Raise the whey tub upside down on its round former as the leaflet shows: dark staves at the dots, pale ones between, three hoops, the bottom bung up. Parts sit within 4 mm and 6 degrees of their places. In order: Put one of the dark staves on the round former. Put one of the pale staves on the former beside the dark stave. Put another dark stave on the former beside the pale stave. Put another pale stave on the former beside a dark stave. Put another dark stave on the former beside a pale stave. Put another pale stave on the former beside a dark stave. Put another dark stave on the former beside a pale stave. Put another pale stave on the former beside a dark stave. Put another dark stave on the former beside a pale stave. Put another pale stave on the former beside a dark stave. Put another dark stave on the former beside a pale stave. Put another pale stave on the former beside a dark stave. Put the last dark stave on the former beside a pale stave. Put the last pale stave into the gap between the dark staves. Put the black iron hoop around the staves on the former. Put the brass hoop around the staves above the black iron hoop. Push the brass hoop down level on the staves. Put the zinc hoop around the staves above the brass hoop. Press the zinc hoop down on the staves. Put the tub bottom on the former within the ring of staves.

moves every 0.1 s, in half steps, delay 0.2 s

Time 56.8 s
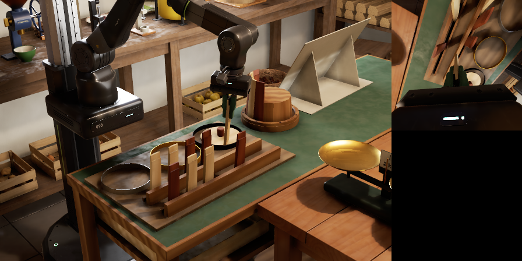C527 R521688651491600501401491512009e464591710

R554504590502414501500
R554502590502414501500
R556502591501414498500
R556502591501414498500
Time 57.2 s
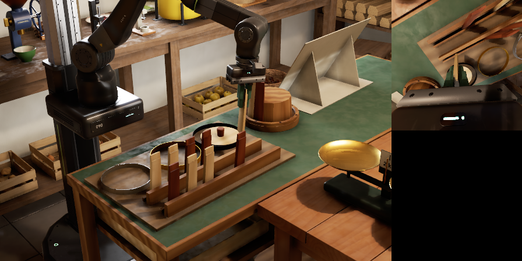C527 R533689671492600496414491450009e469590721

R554502590500416500500
R553504594500426500500
R552506598502438501500
R541510596503462499500
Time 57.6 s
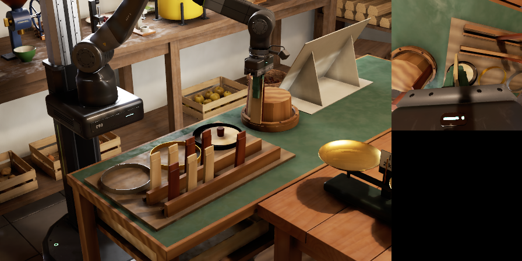C527 R545690690496600492460491409009e473591731

R528512587501484498500
R514510567
R507508545
R501504522
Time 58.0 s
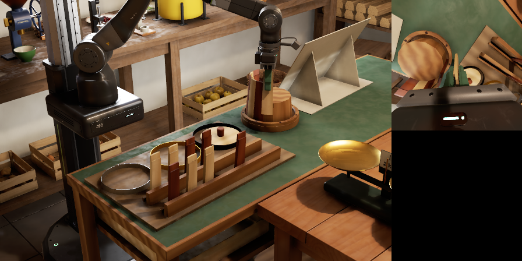C527 R554692710498600491484491402009e476592740

hold
hold
hold
hold
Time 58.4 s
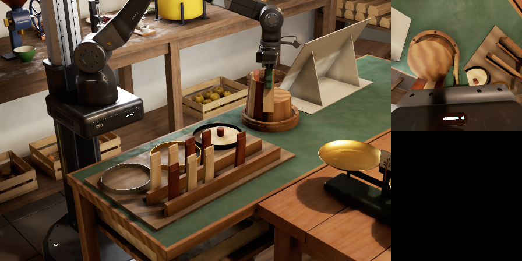C527 R555693714499600492483491402009e476592741

hold
hold
hold
R496498499
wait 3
R497514503
R498532506501498498500
R498542506
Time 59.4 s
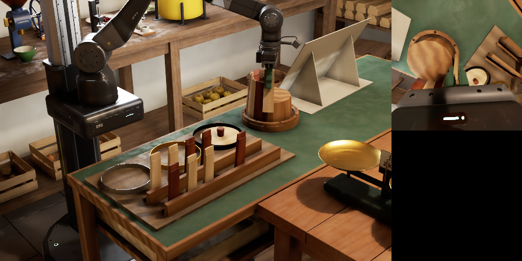C527 R555694714499600492483491402009e477593741

R498538506
R499532504
R497524503
R497514501
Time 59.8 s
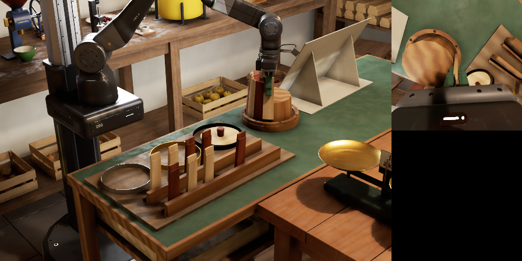C527 R555702715499600492484492402009e480596742

R497508501500500500518
hold
hold
hold
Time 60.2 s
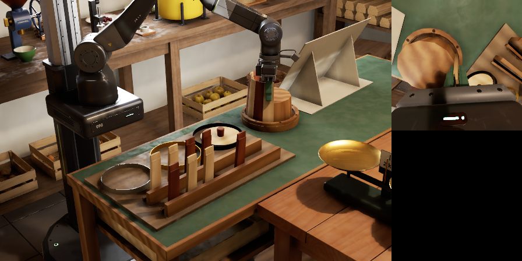C527 R555706715499600492484492402009e480597742

hold
hold
R498494499
R497480501
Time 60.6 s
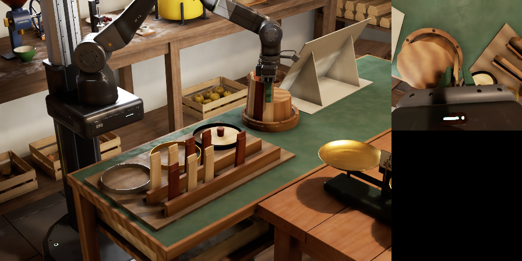C527 R555706715499600492484492402027e481597742

R497462503
R498434506
R498416506
R493416495500504500500
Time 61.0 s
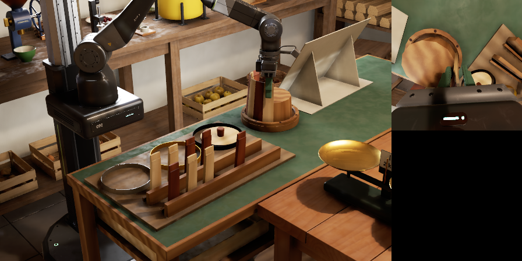C527 R555698716499600492484492402027e478594742

R489434479500510500500
R481460453500526500500
R475484429500542500500
R468498412500562500500
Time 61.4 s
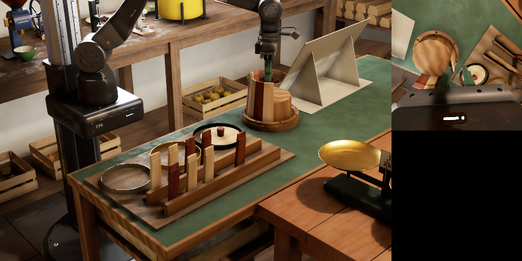C527 R553684711499600492475492404027e472589740

R465502404500580500500
R466504402500588500500
R466504402500588500500
R466504402500588500500
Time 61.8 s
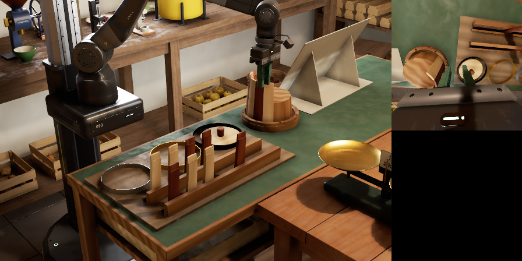C527 R547684694495600494434492425027e472589733

R463504403499588502500
R465504404499588502500
R465504404500588500500
R467504403498588499500
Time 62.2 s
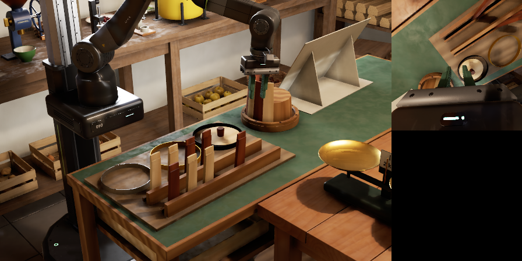C527 R540686673491600499402491482027e472593721

R467504403498588499500
R467504403500582500500
R467504405500574500500
R470504412500554500500
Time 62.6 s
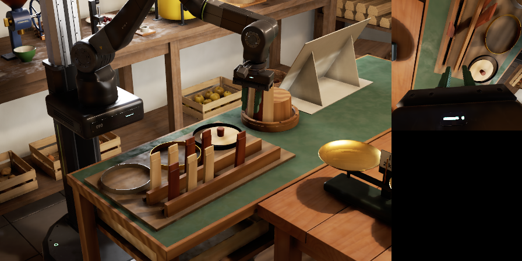C527 R533687649493600505415491552027e471600705

R474506425498530499500
R480514450498512499500
R487520476
R494514493
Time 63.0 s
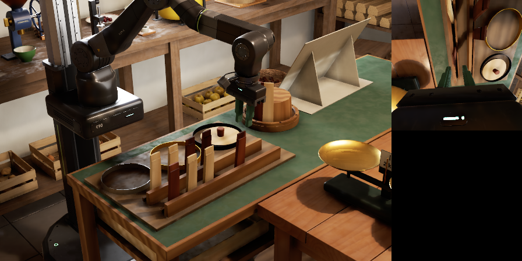C527 R528689633494600506432491573027e470606695

hold
R497498501500500500500
hold
R499502502
R497516501
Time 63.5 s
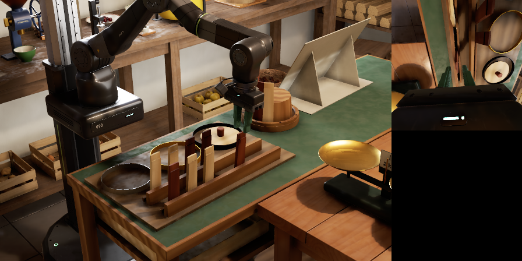C527 R527691632494600506432491573027e471606694

R497534503
R494558504
R493572506
R493566506
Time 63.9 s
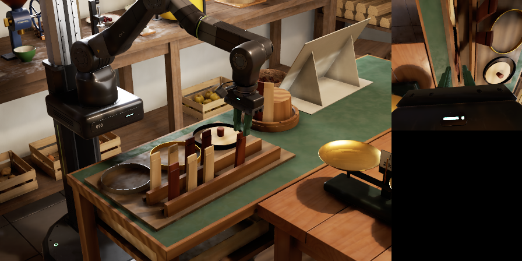C527 R527697632494600506432491573027e472608693

R496546505498500499473
R497522503
hold
hold
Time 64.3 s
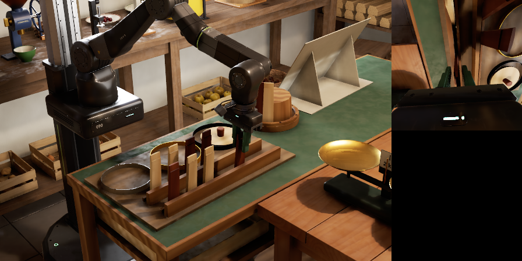C527 R526709633494600506432491573027e473611692

hold
hold
R497496501
R497482501
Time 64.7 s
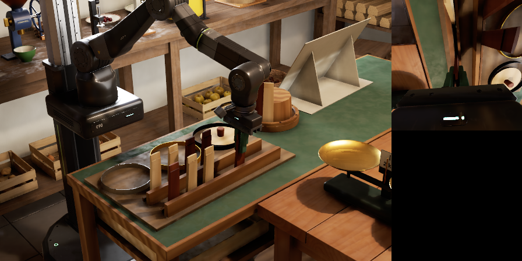C527 R526710633494600506432492573009e473611692

R499462502
R501436504
R504422512500498500500
R514430531500486500500
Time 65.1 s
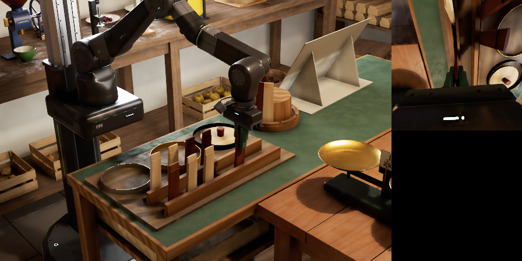C527 R526702633494600506432492573009e472608694

R527452548500470500500
R533474561500448500500
R535486566500430500500
R537492569502420501500
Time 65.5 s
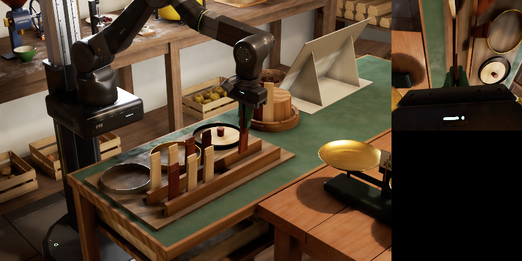C527 R531691643493600504418492556009e472603701

R538492569502414501500
R538490569500412500500
R537490569501412498500
R537492569500412500500
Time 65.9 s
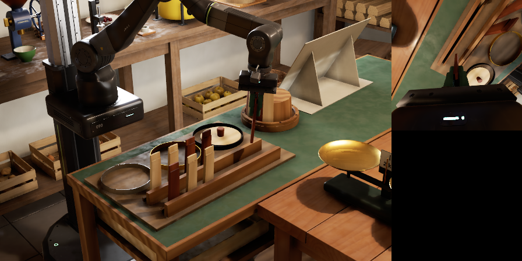C527 R540690657492600499400492497009e475600711

R539492568500412500500
R538492569500412500500
R537492567500412500500
R539492568500412500500
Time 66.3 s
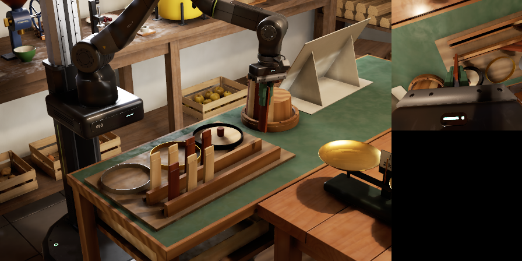C527 R549688672494600494423491436009e477599720

R538492569502410501500
R540492570503410499500
R538492569501414498500
R534496574500424500500
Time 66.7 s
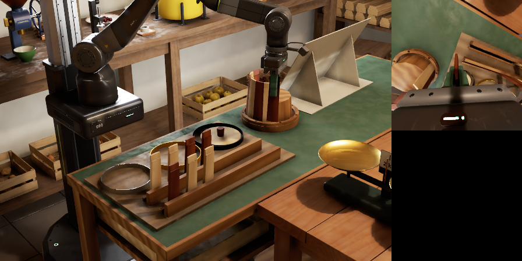C527 R558687687498600492480492402009e479598728

R530502581500438500500
R518516585501460498500
R503526584501482498500
R493526566500494500500
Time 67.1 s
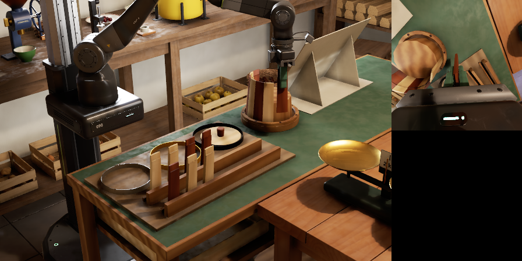C527 R565689704502600492525492404009e481598736

R489520543
R491510520
hold
hold
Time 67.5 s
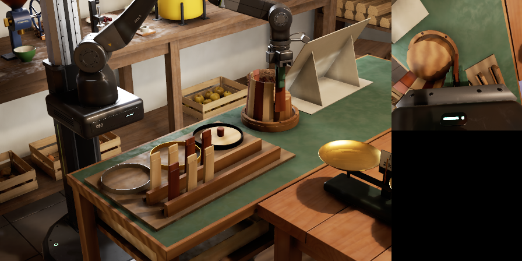C527 R563693714502600492528492404009e481597741

hold
R497516503501500498500
R496534505
R496542505
R496538505
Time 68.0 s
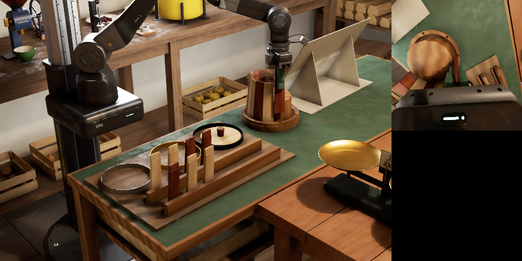C527 R563697715503600492527492404009e481598742

R497530503
R497522503
R497516501
R497510501501500498518
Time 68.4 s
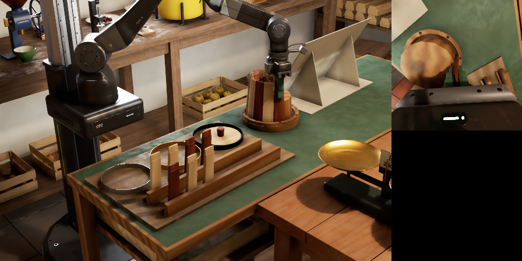C527 R563704716503600492527492404009e484600742

hold
hold
hold
hold
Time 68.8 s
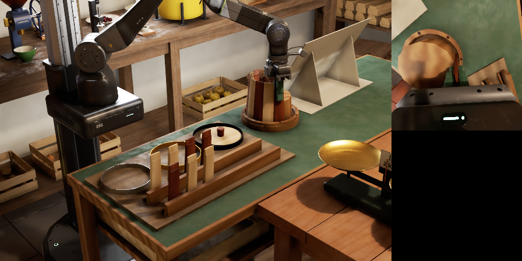C527 R563706716504600493527492404019e484601742

hold
R498496499
R496480501
R495460502
R493434506
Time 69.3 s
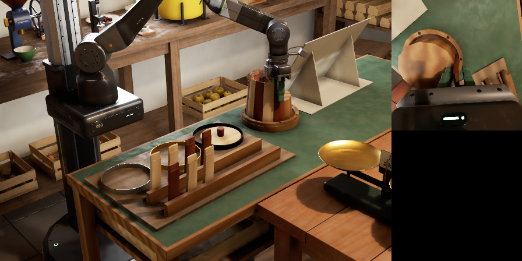C527 R563704716503600493527492404027e483600742

R494420504
R488426491
R480446473500498500500
R465470445500496500500
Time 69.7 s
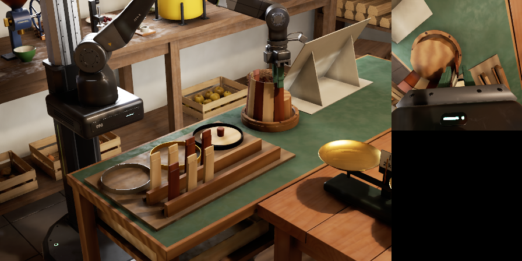C527 R562690716504600493527492404027e478594742

R453488419502494501500
R442496398504490501500
R437498387505486504500
R434496384505484504500
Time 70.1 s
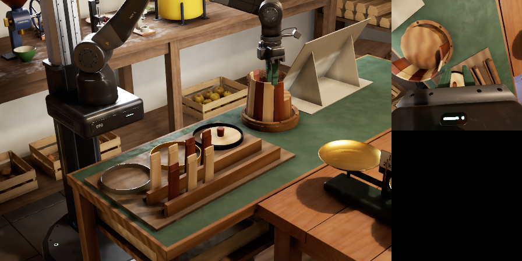C527 R553686700504600494532493406027e472590734

R434496384506482502500
R432496383506482502500
R432498383503484503500
R434498384503484503500
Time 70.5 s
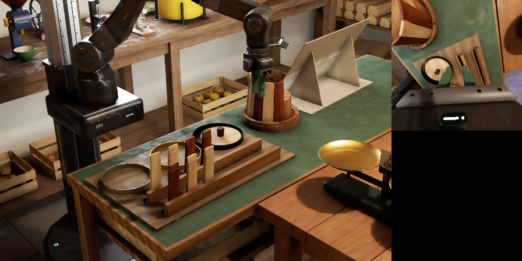C527 R539686674502600499544498410027e467589721

R434496384505482504500
R432496383505482504500
R434498384505482504500
R434498384503482503500
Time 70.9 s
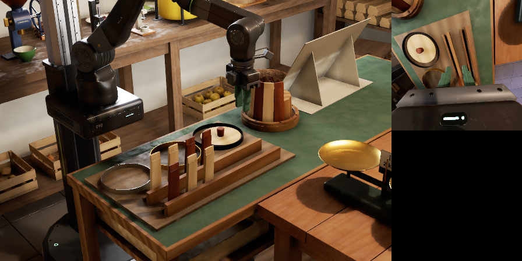C527 R525686649499600503556503417027e464592707

R434498384502484505500
R434496389502486505500
R440498397501490503500
R453504419502494501500
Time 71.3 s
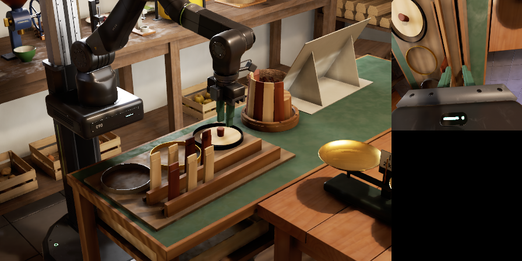C527 R512685624496600506565507425027e461599692

R466514443500496500500
R481526470
R489530490
R496520501
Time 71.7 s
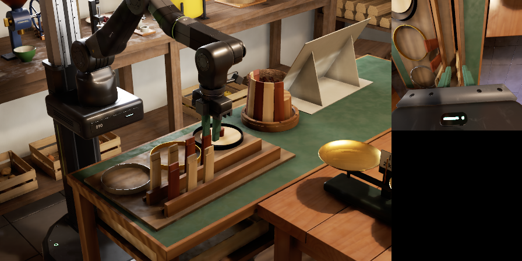C527 R504688610495600506568508427027e459605683

hold
hold
hold
R499500502
hold
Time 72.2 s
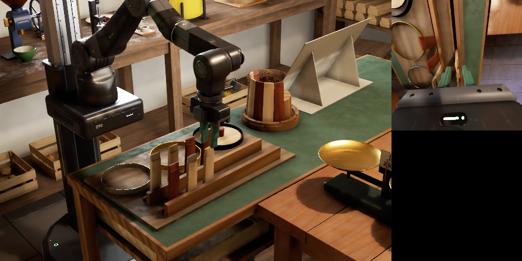C527 R503691610495600506568508427027e459606683

R501500503
R501500503
hold
hold
R499498504
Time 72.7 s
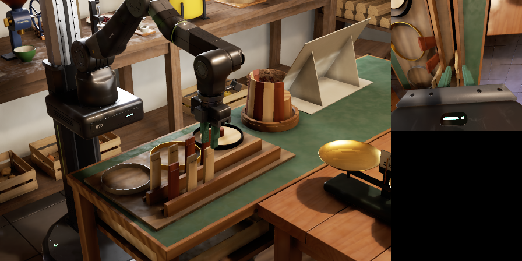C527 R504691610495600506568508427027e460606683

hold
R499508504
R495524502501500503500
R494546504
R493566506
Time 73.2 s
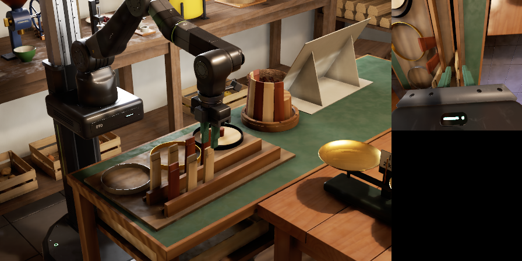C527 R504693611495600506568508427027e460607682

R493570506
R494556504
R497534503498500499473
hold
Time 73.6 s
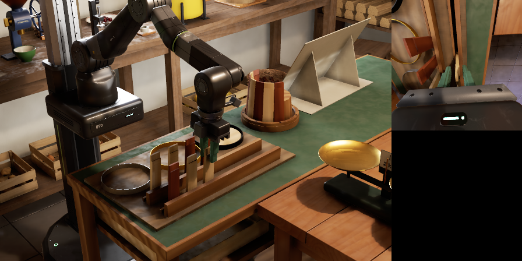C527 R503707611494600507568509427027e462611680

R499502504500500500500
hold
hold
hold
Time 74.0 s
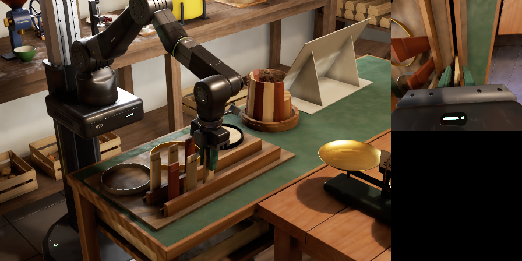C527 R502710612494600506568509427011e462612680

R497488501
R497472501
R499450504
R502430507
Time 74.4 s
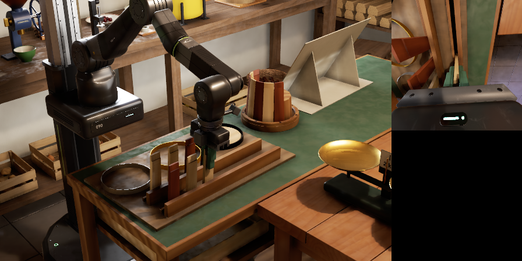C527 R502708612494600506568509427009e462611680

R512424519500504500500
R524440539500510500500
R539462563500526500500
R554482586500550500500
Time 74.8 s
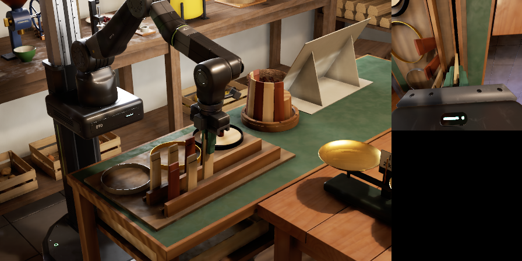C527 R504695614494600506566508425009e460604685

R561490595500570500500
R558492592500580500500
R555494588500586500500
R555494588500588500500
